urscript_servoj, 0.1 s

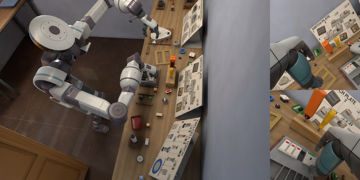R joints 110 17 -94 111 44 -90 95, 656 144 92, 0 0 -100, 100 0 0, 32, tips 22 22 153, 21 94 154, 9 54 93. L joints 122 77 -73 122 80 -77 38, 637 347 347, 0 0 -100, -99 14 0, 41, tips 21 -16 153, 21 -100 154, 9 -54 93. Torso joints 430. Base. Camera 845 -698 1335, -21 48 -85, 97 20 -13
servoj([1.9223, 0.2964, -1.6443, 1.9293, 0.7688, -1.5677, 1.6566]) # right
rq_move(186) # right
set_thumb([0.022, 0.022, 0.153]) # right
set_index([0.021, 0.094, 0.154]) # right
set_middle([0.009, 0.054, 0.093]) # right
servoj([2.1267, 1.3468, -1.2753, 2.1324, 1.3885, -1.3512, 0.6626]) # left
rq_move(167) # left
set_thumb([0.021, -0.016, 0.153]) # left
set_index([0.021, -0.100, 0.154]) # left
set_middle([0.009, -0.054, 0.093]) # left
set_torso([0.430])
set_base([0.000, 0.000, 0.0000])

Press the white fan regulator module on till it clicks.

servoj([1.9211, 0.2979, -1.6443, 1.9312, 0.7661, -1.5670, 1.6592]) # right
rq_move(189) # right
set_thumb([0.022, 0.024, 0.153]) # right
set_index([0.021, 0.093, 0.154]) # right
servoj([2.1273, 1.3453, -1.2754, 2.1329, 1.3875, -1.3533, 0.6642]) # left
rq_move(166) # left
set_index([0.022, -0.101, 0.154]) # left
set_base([0.000, 0.000, 0.0002])
